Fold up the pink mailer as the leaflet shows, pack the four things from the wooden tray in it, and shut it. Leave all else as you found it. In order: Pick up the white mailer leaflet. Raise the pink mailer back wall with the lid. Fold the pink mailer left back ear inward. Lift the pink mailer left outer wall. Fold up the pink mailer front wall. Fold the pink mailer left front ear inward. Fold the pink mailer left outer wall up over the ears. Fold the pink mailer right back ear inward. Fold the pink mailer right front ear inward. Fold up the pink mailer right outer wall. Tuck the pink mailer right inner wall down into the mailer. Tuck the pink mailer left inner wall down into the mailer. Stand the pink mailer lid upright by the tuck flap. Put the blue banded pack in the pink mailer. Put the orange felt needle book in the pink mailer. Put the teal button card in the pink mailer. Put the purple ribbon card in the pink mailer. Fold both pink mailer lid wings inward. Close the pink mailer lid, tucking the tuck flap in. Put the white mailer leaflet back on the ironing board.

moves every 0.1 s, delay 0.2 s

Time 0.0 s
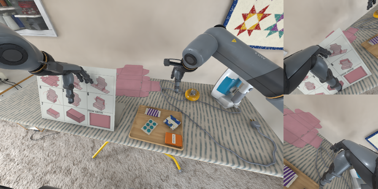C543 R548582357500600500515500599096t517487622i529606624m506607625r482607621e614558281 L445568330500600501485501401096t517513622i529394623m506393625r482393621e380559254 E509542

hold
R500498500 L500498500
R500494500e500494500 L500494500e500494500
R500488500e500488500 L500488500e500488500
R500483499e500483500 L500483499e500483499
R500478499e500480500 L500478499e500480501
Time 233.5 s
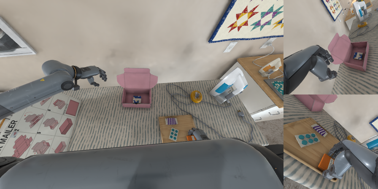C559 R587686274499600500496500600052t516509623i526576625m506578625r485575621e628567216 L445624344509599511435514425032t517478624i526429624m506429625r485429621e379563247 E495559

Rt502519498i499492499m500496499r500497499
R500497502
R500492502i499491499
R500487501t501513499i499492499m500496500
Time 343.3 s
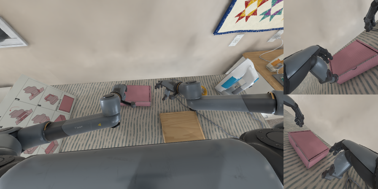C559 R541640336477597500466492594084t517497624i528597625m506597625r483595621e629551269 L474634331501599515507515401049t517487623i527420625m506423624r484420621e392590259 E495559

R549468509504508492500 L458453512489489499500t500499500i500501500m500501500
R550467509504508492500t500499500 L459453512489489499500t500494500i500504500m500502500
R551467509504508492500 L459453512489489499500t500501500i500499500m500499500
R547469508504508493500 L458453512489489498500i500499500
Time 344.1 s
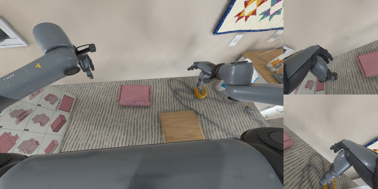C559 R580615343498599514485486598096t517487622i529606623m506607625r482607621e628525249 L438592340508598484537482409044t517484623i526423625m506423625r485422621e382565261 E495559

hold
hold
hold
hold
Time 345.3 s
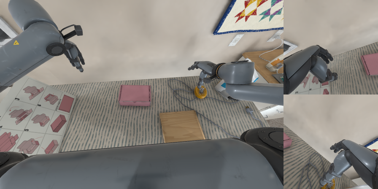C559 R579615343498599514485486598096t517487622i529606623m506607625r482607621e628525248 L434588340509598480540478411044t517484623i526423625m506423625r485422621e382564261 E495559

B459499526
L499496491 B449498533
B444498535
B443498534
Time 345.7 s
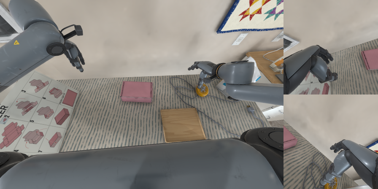C560 R579615342498599513485487598096t517487622i529606623m506607625r482607621e628525245 L434589340509597479540477411044t517484623i526423625m506423625r485422621e382563255 E495559

B446498531
B453499527
B464499519
B478500511
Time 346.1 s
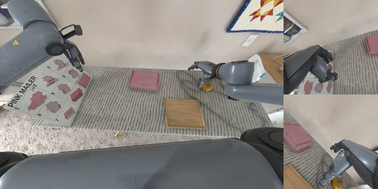C559 R580614343498599514485486598096t517487622i529606623m506607625r482607621e628525248 L434588340509598480540478411044t517484623i526423625m506423625r485422621e383564259 E496559

L500502504
hold
L501503507
R501502503
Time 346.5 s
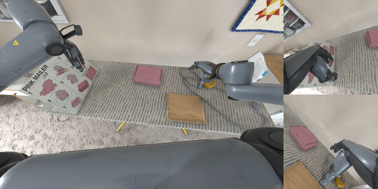C559 R579614343498599514485486598096t517487622i529606623m506607625r482607621e628525250 L434588341509598481540479411044t517484623i526423625m506423625r485422621e383564263 E495559

hold
hold
hold
hold
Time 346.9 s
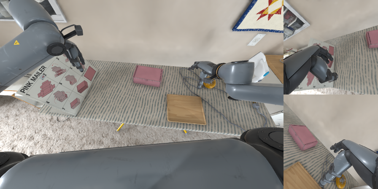C560 R580615343498599513485486598096t517487622i529606623m506607625r482607621e628525248 L434589340509598480540478411044t517484623i526423625m506423625r485422621e382564261 E495559

hold
hold
L474499509500491500500
L448498517500482500500
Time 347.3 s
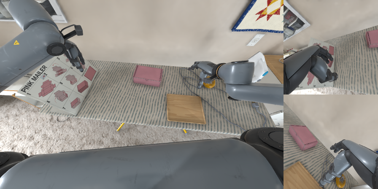C560 R580615343498599513485486598096t517487622i529606623m506607625r482607621e628525248 L434589340509598480540478411044t517484623i526423625m506423625r485422621e383564261 E495559

L438499521500479500500
L438500523501479501500
L439500524501478501500
L439500523500478501500
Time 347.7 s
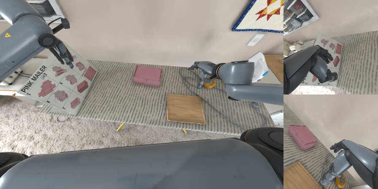C559 R580615343498599514485486598096t517487622i529606623m506607625r482607621e628525249 L414588348514598483561478424044t517484623i526423625m506423625r485422621e381562260 E495559

L440499522500479501500
L440499522501479501500
L440499522501478501500
L439500522500478501500
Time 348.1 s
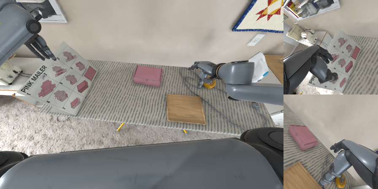C560 R580615343498599514485486598096t517487622i529606623m506607625r482607621e628525248 L387588358519598488582478448044t517484623i526423625m506423625r485422621e383561265 E495559

L441501522500478502500
L449505521501480502500
L475521513501487502500e512502517
L500535504501494502500e502512500
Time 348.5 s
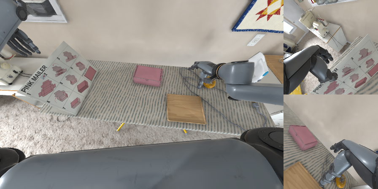C559 R580615343498599514485486598096t517487622i529606623m506607625r482607621e628525248 L361588367522597494595478477044t517484623i526423625m506423625r485422621e391559279 E495559

L506526499e498511495
L502509498
L500501499500500500500
hold
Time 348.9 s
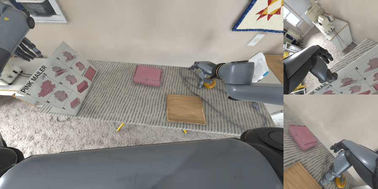C559 R580615343498599514485486598096t517487622i529606623m506607625r482607621e628525248 L359599370520598497597479485044t517484623i526423625m506423625r485422621e391563278 E495559

hold
L501500501
hold
hold
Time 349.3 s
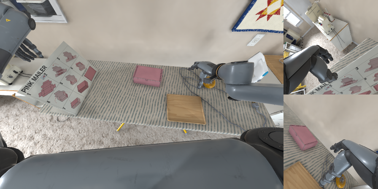C560 R580615343498599513485486598096t517487622i529606623m506607625r482607621e628525248 L359599369520598497597479485044t517484623i526423625m506423625r485422621e391562279 E495559

L501498500
hold
hold
hold
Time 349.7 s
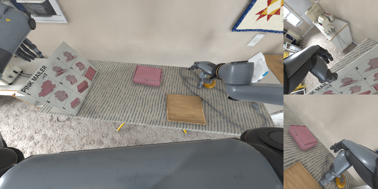C559 R580615343498599514485486598096t517487622i529606623m506607625r482607621e628525249 L359598370520598497597479485044t517484623i526423625m506423625r485422621e391562279 E495559

L504509498t500498500i500501500m500501500r500502500
L507517497t500491499i500505499m500503499r501506500
L508520497t500495500i500505500m500505500r500505500
L509519498t500492500i499509500m500510500r501508500
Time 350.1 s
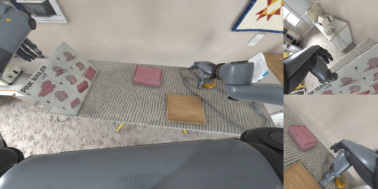C559 R580615343498599514485486598096t517487622i529606623m506607625r482607621e628525248 L360601369520598497597479485043t517483623i526424625m506423625r485424621e391564278 E495559

L510520498t500498500i500501500m500501500r500504500
L510519499t501485497i499508499m500503499r500504500
L509519498t500499500i500503500m500504500r500504500
L508518498t500500501m500504501r500504500
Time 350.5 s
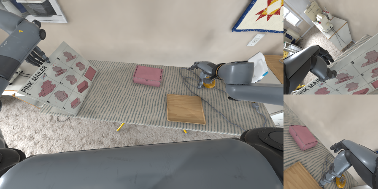C559 R580615343498599514485486598096t517487622i529606623m506607625r482607621e628525248 L364610368520598497597479485028t517475623i526430624m506430624r485431621e391569276 E495559

L506511499t499502502i500502501m500504501
L502503500t500493499i500505499m500502499
Lt502479493i499513496m500506497
Lt500498500i500502500m500504500r500503500
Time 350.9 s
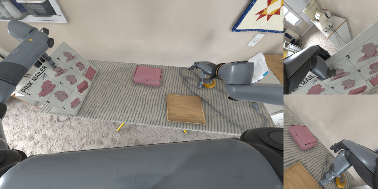C559 R580615343498599514485486598096t517487622i529606623m506607625r482607621e628525248 L367616368520598497597479485020t517471624i525435625m506434625r486435621e391571275 E495559

Lt500506502i500500502r500505500
Li501494502m500502501r500505500
Lm500504500r500505500
Lm500505500r500505500
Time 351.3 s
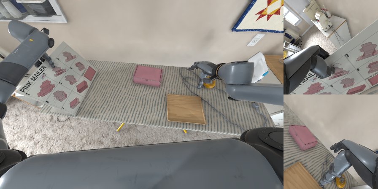C559 R580615343498599514485486598096t517487622i529606623m506607625r482607621e628525248 L367616368520598497597479485012t517468623i525440625m506439624r486439621e391571275 E495559

Lm500505500r500505500
Lm500505500r500505500
Lm500505500r500504500
Lt501489497i500505499m500502499r500502499
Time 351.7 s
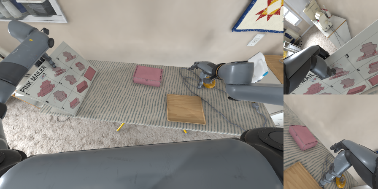C559 R580615343498599514485486598096t517487622i529606623m506607625r482607621e628525248 L367616368520598497597479485013t517470624i525436625m506444624r487445621e391571275 E495559

Lt502476492i499513496m500504497r500502499
Lt504468486i499518493m500507495r500502499
Lt503474488m500509495r500506497
Lm500511495r501508496
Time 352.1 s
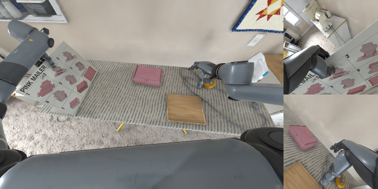C559 R580615343498599514485486598096t517487622i529606623m506607625r482607621e628525248 L367616368520598497597479485000t517461622i524445622m506446624r487445621e391571275 E495559

Li499511495
Li499511496
Lm500511494
hold
